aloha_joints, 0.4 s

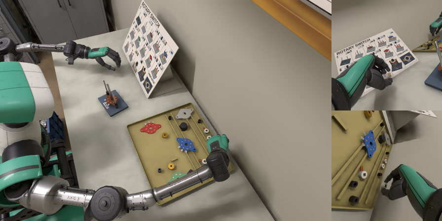R joints 123 43 -81 37 118 -70 -98, 793 -381 55, 56 -12 -82, 21 98 0, 8, tips 15 30 124, 15 62 125, 7 44 67, -10 41 60, -21 40 54. L joints 112 97 -78 134 75 -20 35, 569 224 78, 50 -43 -75, -75 22 -63, 20, tips 15 -30 124, 21 -64 125, 4 -65 125, -12 -65 122, -27 -67 109. Torso joints 51. Base. Camera 432 -577 806, 27 51 -82, 89 -45 2
[1.950, 1.700, -1.361, 2.332, 1.305, -0.352, 0.605, 0.21, 0.015, -0.030, 0.124, 0.021, -0.064, 0.125, 0.004, -0.065, 0.125, -0.012, -0.065, 0.122, -0.027, -0.067, 0.109, 2.154, 0.751, -1.412, 0.652, 2.053, -1.217, -1.710, 0.08, 0.015, 0.030, 0.124, 0.015, 0.062, 0.125, 0.007, 0.044, 0.067, -0.010, 0.041, 0.060, -0.021, 0.040, 0.054, 0.051, 0.000, 0.000, 0.000]

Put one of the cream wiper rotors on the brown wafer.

[1.943, 1.699, -1.370, 2.331, 1.291, -0.344, 0.611, 0.21, 0.015, -0.029, 0.124, 0.021, -0.064, 0.125, 0.004, -0.064, 0.125, -0.012, -0.065, 0.122, -0.027, -0.067, 0.109, 2.202, 0.866, -1.457, 0.949, 2.022, -1.161, -1.514, 0.00, 0.015, 0.035, 0.123, 0.016, 0.058, 0.124, 0.007, 0.044, 0.067, -0.011, 0.041, 0.060, -0.021, 0.040, 0.055, 0.053, 0.000, 0.000, 0.000]
